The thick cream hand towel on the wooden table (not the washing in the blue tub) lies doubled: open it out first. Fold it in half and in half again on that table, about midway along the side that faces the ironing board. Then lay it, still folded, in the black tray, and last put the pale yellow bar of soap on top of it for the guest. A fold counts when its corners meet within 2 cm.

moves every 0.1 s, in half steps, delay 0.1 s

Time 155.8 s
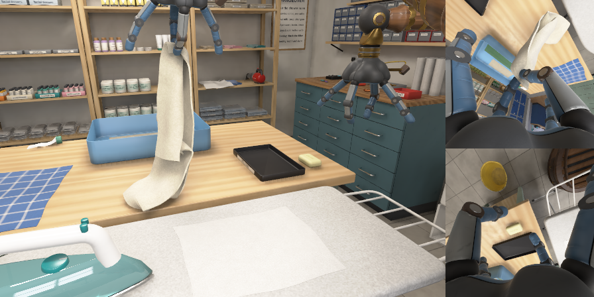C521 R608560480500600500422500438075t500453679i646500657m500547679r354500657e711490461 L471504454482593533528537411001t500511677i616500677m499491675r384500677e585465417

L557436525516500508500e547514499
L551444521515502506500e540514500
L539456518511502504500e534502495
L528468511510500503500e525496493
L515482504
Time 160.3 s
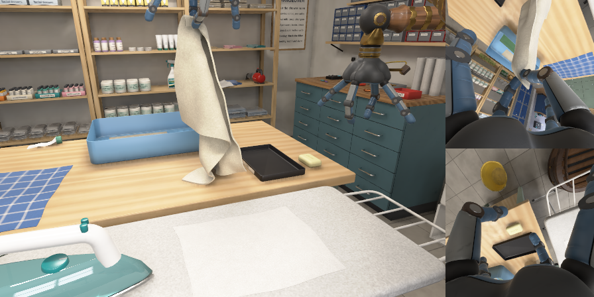C521 R608561480500600500422500438075t500453679i646500657m500547679r354500657e711490461 L480491459477587543526549416001t500511677i616500677m499491675r384500677e594464416

R464502485500482500500m500495500 L427546463488500494500e418518512
R447504480500476500500t500505500m500495500 L425552464490500493500e416522508
R436504476502472499500t500502499i499500500m500496499r501500501 L423556465488500494500e415526507
R428504472502468499500t500509497i496500503m500487496r505500504 L425560464488500494500e415528504
R425504471500466500500t500501499i500500499m500498499r500500501 L428562464487500492500e413532501
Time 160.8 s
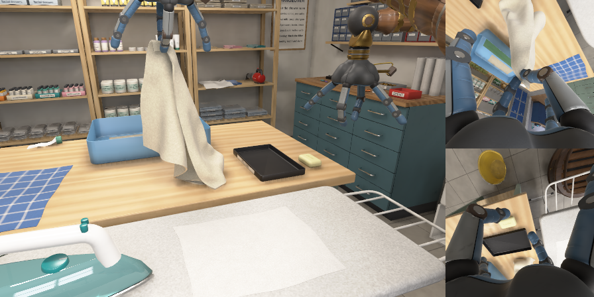C521 R597562477500600500434500425063t500459679i646500658m500541679r354500657e701491462 L460505450483593533528536411001t500511677i616500677m499491675r384500677e572468419

R425506471501466502500t500506498i497500503m500492497r503500503 L428562464487500492500e410538498
R427506473501466502500t500497502i503500498m500505502r497500498 L428560464487500492500e411538492
R428506472501466502500i502500499 L431564465486498495500e413542491
R428506472501466502500 L432564466486498495500e416540486
R429506473500466503500 L440566470488500494500
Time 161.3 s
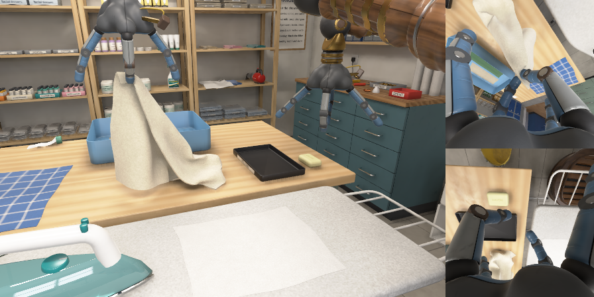C521 R576564469500600500462500407056t500462678i646500658m500537678r354500658e680493462 L439524440490598520530522407000t500512677i616500677m499491675r384500677e548477417

R428506474500466503500 L448568471491500494500
R431508475501468502500e422514484 L455574474492500496500
R432510476501470502500e427508480 L456574475490500497500
R433514478501472502500e427510477 L456574475490500497500
R436518478501476502500 L458574474492500496500
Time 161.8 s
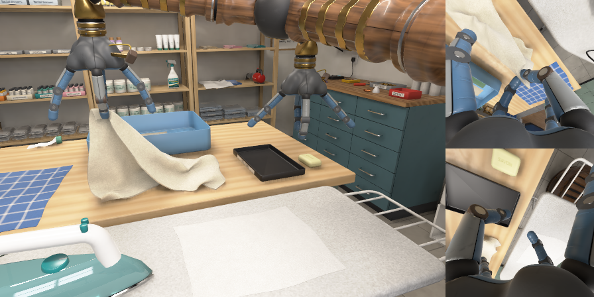C521 R555566463500600499494500400059t500461679i646500657m500539678r354500657e660496458 L423545432496600509531509405000t500512677i616500677m499492674r384500677e529489413

R434520480501478502500 L461570475493500498500
R434522480501478502500 L466562478493500498500e445540471
R434520480501478502500 L474548485495500496500e451526469
R434520480501478502500 L482532486497500500500
R437522480501478502500 L494514492
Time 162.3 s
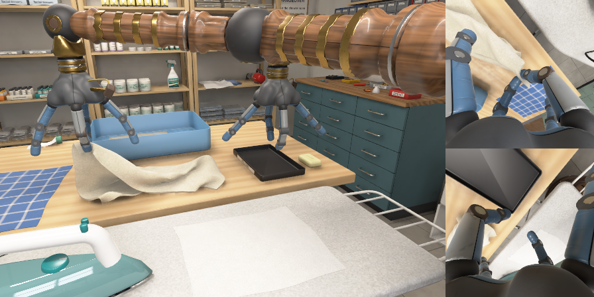C521 R536572458501600499517499401059t500461679i646500657m500539678r354500657e640500450 L412564427500600501531501405000t500512677i616500677m499492675r384500677e515499406

R441520482502480503500e429518456 L502500499
R454514485502484503500
R466510488501488502500
R482506493501494502500
hold
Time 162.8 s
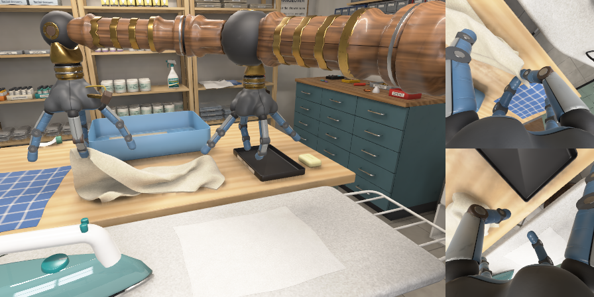C521 R520578453501600499534499406059t500461679i646500658m500539678r354500657e623505439 L411566426500600501531501405000t500511677i616500677m499491675r384500677e515500405

hold
R504496499501500502500
hold
R503498498
hold
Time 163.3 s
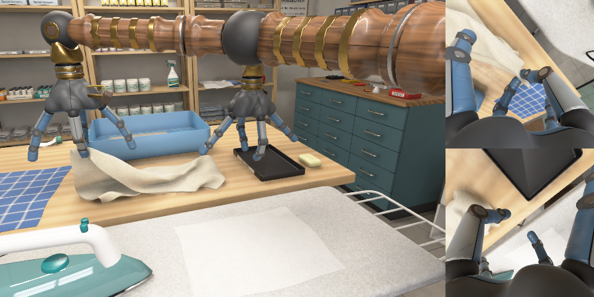C521 R519578453500600500535500406059t500461679i646500658m500539678r354500657e624505439 L411566426500600500531501405000t500511677i616500677m499491675r384500677e515500405

L507496500
hold
hold
hold
L502496496
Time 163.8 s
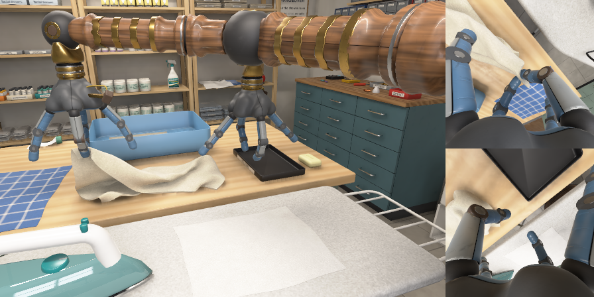C521 R519578453500600500535500406059t500461679i646500658m500539678r354500657e624505440 L412566426500600501531501405001t500511677i616500677m499491675r384500677e515500406

hold
hold
hold
hold
hold
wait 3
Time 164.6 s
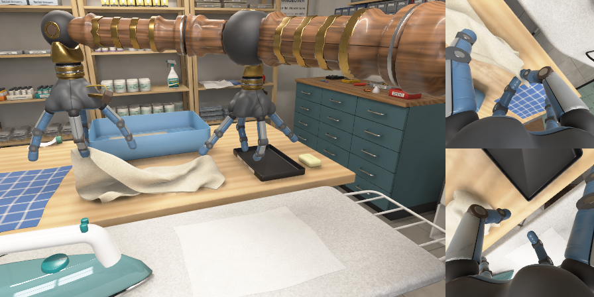C521 R519578453500600500535500406059t500461679i646500658m500539678r354500657e624505440 L411566426500600501531501405001t500511677i616500677m499491675r384500677e515500405

hold
hold
hold
hold
hold
hold
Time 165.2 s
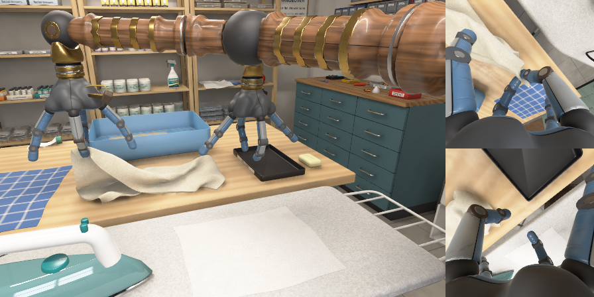C521 R519578453500600500535500406059t500461679i646500658m500539678r354500657e624505440 L411566426500600500531501405001t500511677i616500677m499491675r384500677e515500405

hold
hold
hold
hold
hold
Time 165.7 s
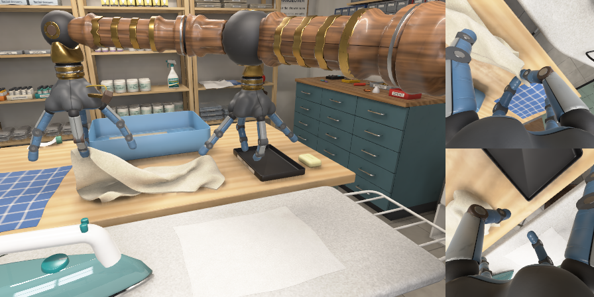C521 R519578453500600500535500406059t500461679i646500658m500539678r354500657e624505440 L411566426500600501531501405001t500511677i616500677m499491675r384500677e515500405

hold
hold
hold
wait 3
R485506496502488503500t500501500m500499500
R465514494504476505500t500504498i499500501m500494498r502500501
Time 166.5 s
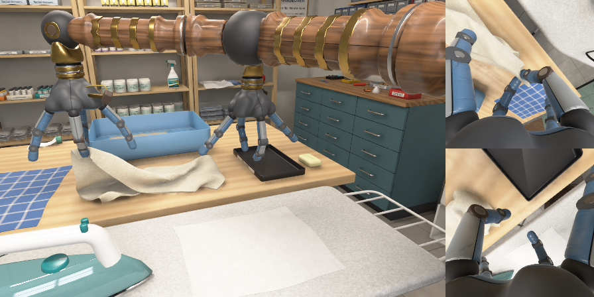C521 R519578453500600500535500406059t500461679i646500658m500539678r354500657e624505440 L411566426500600500531501405001t500511677i616500677m499491675r384500677e515500405

R456520491505472506500t500502500i499500500m500499500r501500500
R453522491504470509500t500503499m500496499r501500500 L503498498
R451520492504468509500t500506498i497500503m500491497r505500504
R454520492506468508500t500501500i503500497m500499500r499500500
R453522491507468510500t500497502i503500497m500503502r498500499
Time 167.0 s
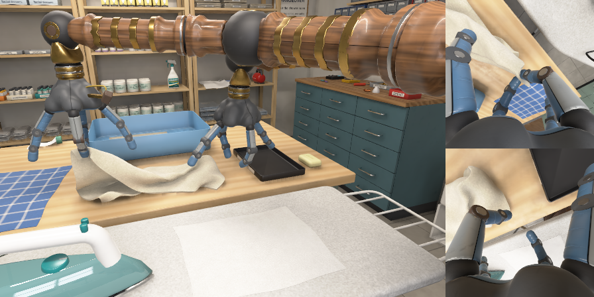C521 R506584452494600502558505419050t500465677i641500662m500535677r356500659e614509431 L411566426500600501531501405001t500511677i616500677m499491675r384500677e515500406

R453522491507470510500t500495502i504500496 L503496498499500498500
R458520491506472508500
R465522494504476509500
R481522495502486509500
R496522498499494506500
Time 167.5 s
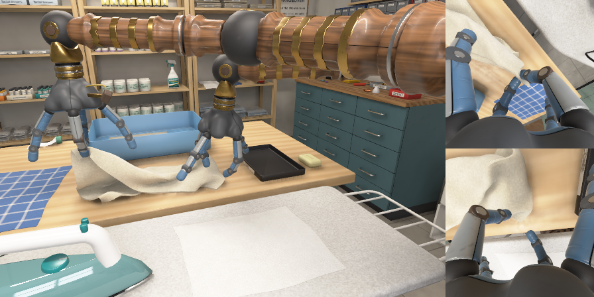C521 R493590450487599503578513439055t500462679i645500658m500537679r355500658e604513419 L411566426501600500531500405001t500511677i616500677m499491675r384500677e514500405

R503524500498498507500
R504528499496498505500
R506530498496498505500
R504524495496500505500t500503500m500498500 L503498498
R506512498501502502500t500502499i499500501m500496498
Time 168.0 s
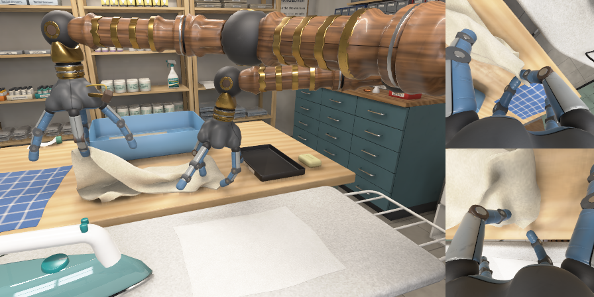C521 R491598450482598500580515441056t500462679i646500658m500537679r355500659e604518419 L412566426501600500531500405001t500511677i616500677m499491675r384500677e514500405

R506502495508502497500t500506498i495500504m500489496r502500501
R505498494512502493500t500503500i501500500m500497500r499500499
R504498495514502495500t500505498i499500501m500492497r500500499
R505498496512502496500t500512495i495500504m500483493r501500500
R508496497507500500500t500520490i492500506m500472484r505500504
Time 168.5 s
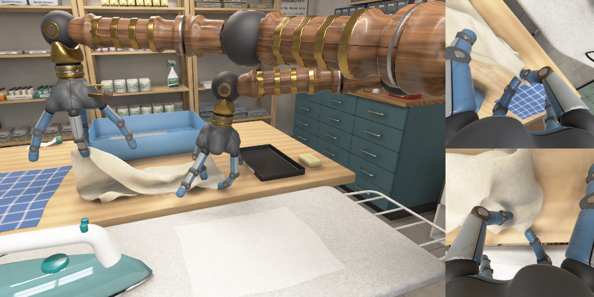C521 R491600450485599507579517441044t500467678i645500658m500531677r358500661e603519417 L412566426501600500531500405001t500511677i616500677m499491675r384500677e514500405

R508496497504500502500i492500506m500477487r506500505
R508496497502500503500t500511496i492500506m500486493r505500504
R505498496502500503500i492500505m500496500r504500503
R505498496504500505500t500503500i492500505m500498501r504500502
R505498496504500505500t500505499i492500505m500495500r503500502
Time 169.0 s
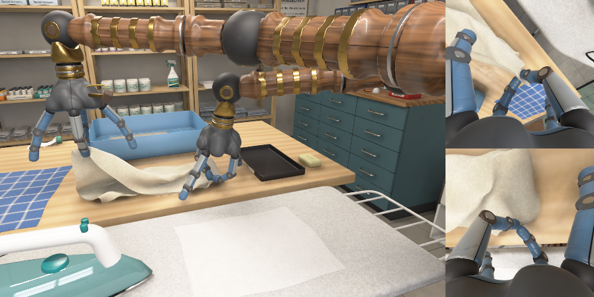C521 R492600450484598512579520442000t500487670i633500667m500504664r367500669e605519420 L412566426501600500531500405001t500511677i616500677m499491675r384500677e515500405

R504496499504500505500t500508498i492500505m500491498e506498508
R503496498503500508500t500507500i492500505m500493500r505500503
R504496499503500508500t500506500i491500504m500494500r504500502
R506498498505500506500t500506501i491500504m500496501
R506500495505500506500t500504501m500499502r503500502
